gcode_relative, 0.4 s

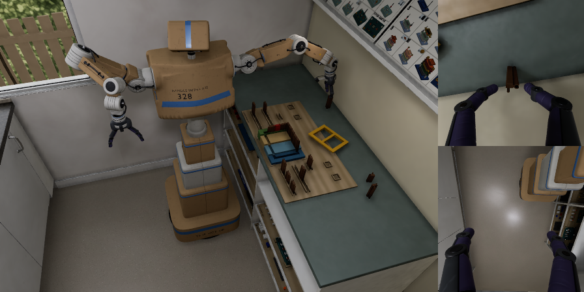R 255 -380 269, 0 0 -100, 0 100 0, 126, tips 0 -74 146, 0 74 147. L 5 846 117, 3 20 -98, -99 16 0, 45, tips 0 31 145, 0 -31 146. Base. Camera 1429 -237 1390, -67 18 -72, 26 97 -1

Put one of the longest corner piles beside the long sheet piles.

T2 G91 G1 X0.0 Y10.4 Z-14.1 A0.0 B-0.1 C-4.5 S45.7
